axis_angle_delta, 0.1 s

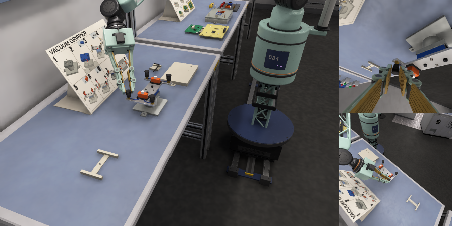R 969 -547 125, 59 45 -67, -64 77 -5, 21. Base. Camera 1777 -50 682, -75 -29 -59, -36 93 0

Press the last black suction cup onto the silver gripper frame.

position: -0.1 0.2 -0.2; rotation: -0.25 0.66 0.70 0.7; gripper: 3.6
base: 0.0 0.0 0.0
